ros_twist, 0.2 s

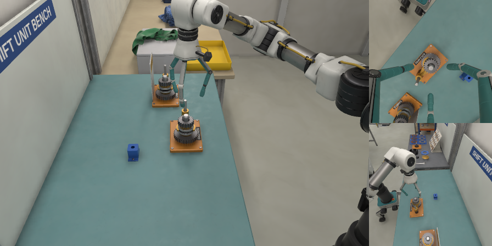R 435 -494 205, 0 -1 -100, 100 0 0, 89, tips 0 -51 199, 44 25 199, -44 26 199. Base. Camera 646 290 723, -20 -76 -62, -97 25 0

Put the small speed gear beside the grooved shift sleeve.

finished: true
